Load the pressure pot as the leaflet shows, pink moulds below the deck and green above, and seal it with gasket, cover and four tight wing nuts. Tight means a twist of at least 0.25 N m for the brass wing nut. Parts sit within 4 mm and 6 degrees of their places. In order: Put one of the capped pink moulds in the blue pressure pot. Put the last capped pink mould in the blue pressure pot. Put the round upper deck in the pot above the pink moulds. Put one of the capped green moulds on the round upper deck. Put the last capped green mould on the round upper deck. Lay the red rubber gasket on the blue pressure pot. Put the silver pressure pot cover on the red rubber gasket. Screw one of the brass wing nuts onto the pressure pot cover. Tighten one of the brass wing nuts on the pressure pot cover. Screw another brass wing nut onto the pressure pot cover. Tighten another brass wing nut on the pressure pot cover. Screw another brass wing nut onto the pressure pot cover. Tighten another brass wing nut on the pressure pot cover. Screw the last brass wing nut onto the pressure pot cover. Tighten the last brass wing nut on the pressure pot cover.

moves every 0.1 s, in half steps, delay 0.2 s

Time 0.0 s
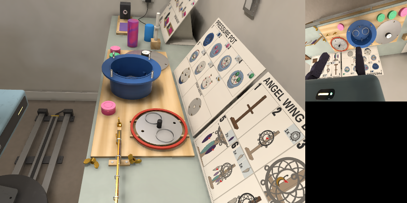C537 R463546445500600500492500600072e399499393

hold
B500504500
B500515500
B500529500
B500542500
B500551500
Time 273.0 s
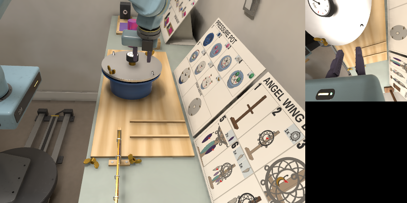C537 R504591424501598522600499499032e426516418

R496502461508466501500e511516459
R494502461508466503500e511518459
R495502459506464503500
R494502461506464503500
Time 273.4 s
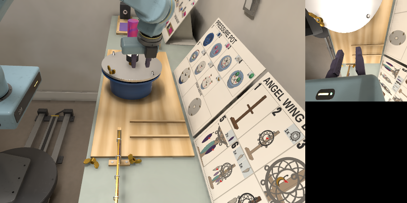C537 R503591415494596526597499526032e429519410

R494502461506466503500
R493500459506466503500
R493500459506466505500
R493502459506466505500
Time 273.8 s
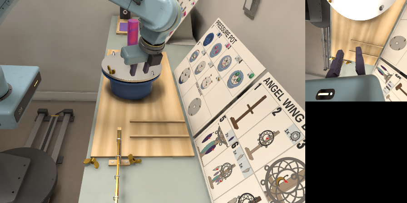C537 R502592406484595528586499551032e432524403

R492502461504464504500
R490500461504464504500
R494500463504466504500
R494502461504468504500
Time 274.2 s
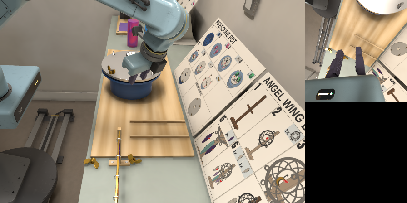C537 R500592397474593526570499572032e435529398

R496502465504472504500
R495500473502478504500
R496500481502484504500
R497500490502490502500
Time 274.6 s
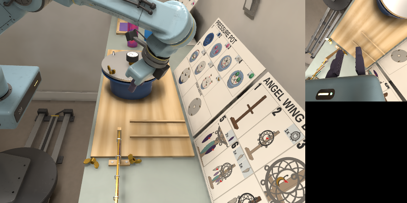C537 R499592389466591521551499586032e438534395

R501502494
R500500498500498500500
R500500500
hold
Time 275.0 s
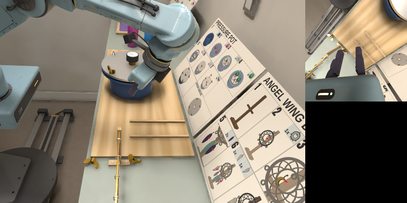C537 R499592386462591519543499590032e439536395

R500500500500500500488
R500504496500498502500
R499508492500494504500
R500516484501486506500
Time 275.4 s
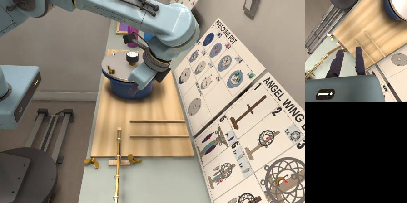C537 R499592386462591519543499590029e439536395

R499524476501482508500
R498532468501476512500
R496536461502470514500
R501540458502466516500
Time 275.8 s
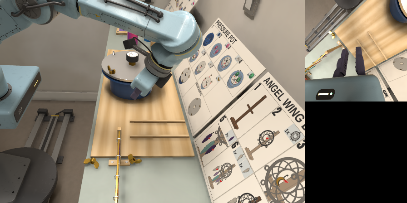C537 R499595383457589515535500594020e442541394

R503540458500468516500
R502540462498472514500
R500540464499476512500
R499540470499482508500
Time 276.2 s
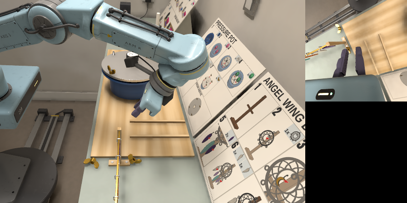C537 R499603374445583505512502599020e449553395

R499540476497488506500
R500542480
R502542484500498500500
R500542484
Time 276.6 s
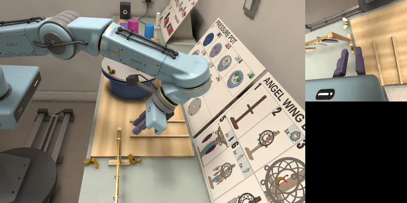C537 R499612367439579496498504600020e453563394

R500538484
R499534488
R501528490
R501518492
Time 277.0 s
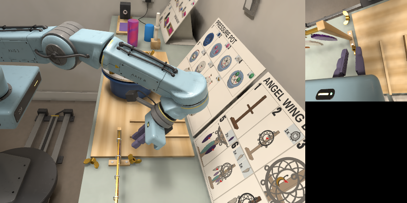C537 R499620364439579495497504600020e454569392

R500512496
hold
hold
R500500498
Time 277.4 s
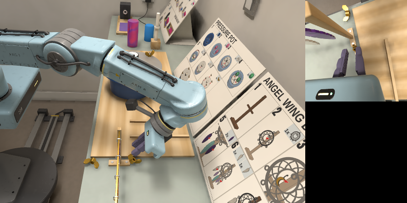C537 R499626362439579495497504600020e454572391

hold
hold
R500502500
R498506500
R496510500
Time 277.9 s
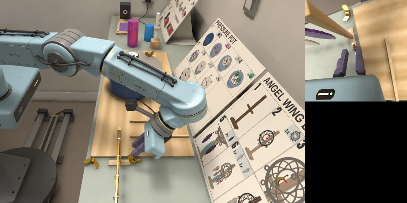C537 R499626362439579495497504600020e454572391

R496512498
R496512496
R496514496
R496514498
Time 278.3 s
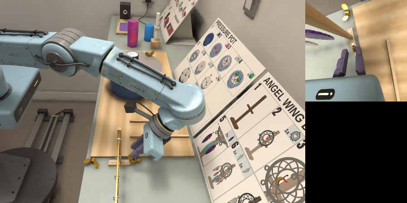C537 R498628362439579495497504600020e454572390

R498516500
R498514500
R496512498
R496510496
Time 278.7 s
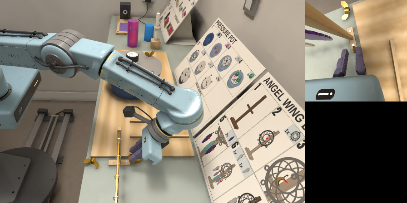C537 R497631361439579495497504600020e454572389

R498506496
R500502496
R498500496
hold
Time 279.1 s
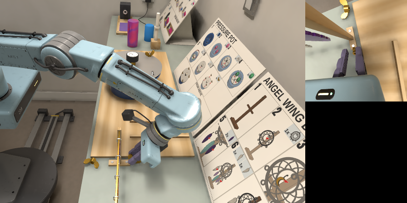C537 R497633360439579495497504600020e453573389

R500500498
hold
hold
hold
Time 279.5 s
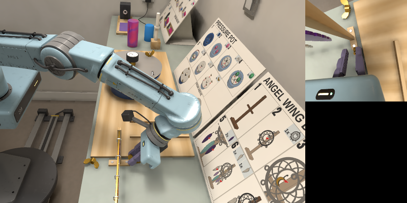C537 R497633360439579495497504600020e453573388

R500500500500502500480
hold
hold
hold
